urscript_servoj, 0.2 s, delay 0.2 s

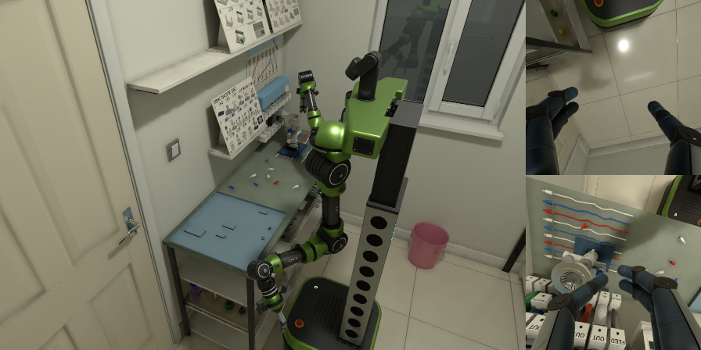R joints 43 46 96 -17 -104 -163, 500 -657 1131, 1 -1 -100, -34 94 -1, 13, tips 0 -16 146, 12 14 146, -12 14 147. L joints 58 -17 114 -40 -103 -85, 161 476 753, 0 0 -100, -94 34 0, 98, tips 0 58 146, 12 -57 147, -12 -57 147. Torso joints 598. Base. Camera -173 1217 1980, 37 -74 -56, -89 -45 0
servoj([0.7538, 0.8036, 1.6812, -0.3007, -1.8121, -2.8470]) # right
rq_move(228) # right
set_thumb([0.000, -0.016, 0.146]) # right
set_index([0.012, 0.014, 0.146]) # right
set_middle([-0.012, 0.014, 0.147]) # right
servoj([1.0067, -0.2901, 1.9893, -0.7015, -1.8037, -1.4856]) # left
rq_move(58) # left
set_thumb([0.000, 0.058, 0.146]) # left
set_index([0.012, -0.057, 0.147]) # left
set_middle([-0.012, -0.057, 0.147]) # left
set_torso([0.598])
set_base([0.000, 0.000, 0.0000])

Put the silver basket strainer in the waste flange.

servoj([0.7513, 0.7629, 1.8125, -0.3107, -1.9144, -2.8777]) # right
set_thumb([0.000, -0.015, 0.146]) # right
set_middle([-0.012, 0.014, 0.146]) # right
rq_move(57) # left
set_base([0.000, 0.000, 0.0001])
